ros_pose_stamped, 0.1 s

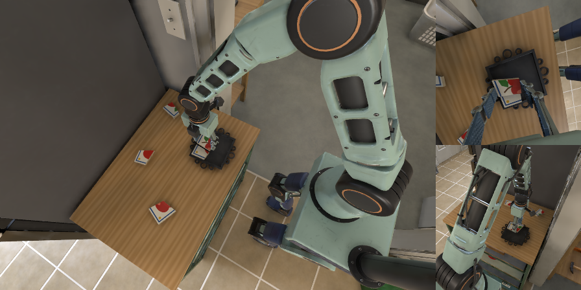R 468 -9 57, -1 1 -100, -100 2 1, 62. Base. Camera 248 239 775, 22 -33 -92, -88 -48 -3
pose: {position: {x: 0.4677, y: -0.0093, z: 0.0575}, orientation: {x: 0.700, y: -0.715, z: -0.004, w: 0.001}}
gripper: {position: 0.0623}
base: {forward: 0.0000, left: 0.0000, turn_left: 0.000}

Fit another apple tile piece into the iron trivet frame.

pose: {position: {x: 0.4675, y: -0.0091, z: 0.0546}, orientation: {x: 0.700, y: -0.715, z: -0.002, w: 0.005}}
gripper: {position: 0.0563}
base: {forward: -0.0002, left: 0.0000, turn_left: 0.000}
